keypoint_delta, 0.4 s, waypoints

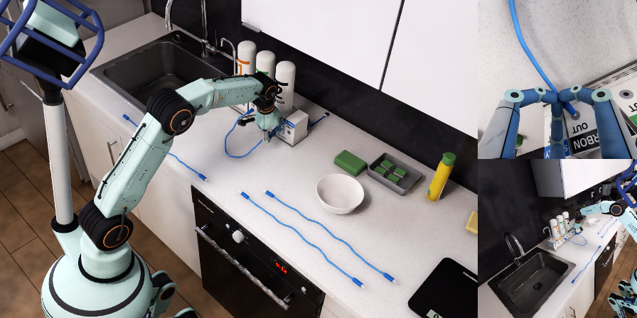R 109 1123 1240, 14 98 16, 26 -20 95, 3, tips 0 -9 133, 10 5 134, -7 4 133. Base. Camera 2080, 0 71 71, 100 0 0

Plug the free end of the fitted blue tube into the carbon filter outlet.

R497498502502499507504500496t500507495i488493491m510494492 B500500500
